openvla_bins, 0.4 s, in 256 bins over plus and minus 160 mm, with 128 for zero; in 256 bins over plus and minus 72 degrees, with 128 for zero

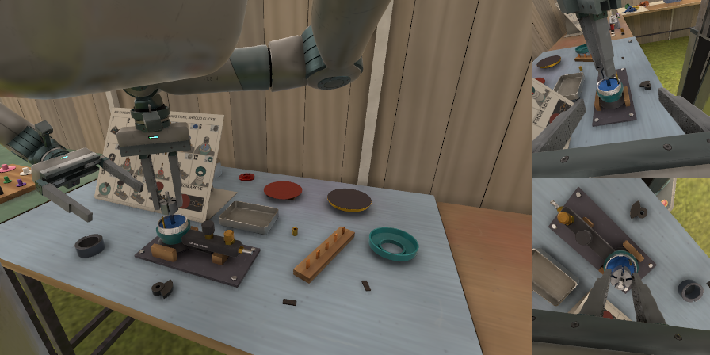R -215 52 616, 3 91 41, -97 12 -21, 35. L -342 49 633, 85 50 -16, -39 40 -83, 128. Base. Camera 431, -2 -91 -42

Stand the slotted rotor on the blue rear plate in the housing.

128 133 131 128 128 128 58 128 128 128 128 128 128 255 128 128 128
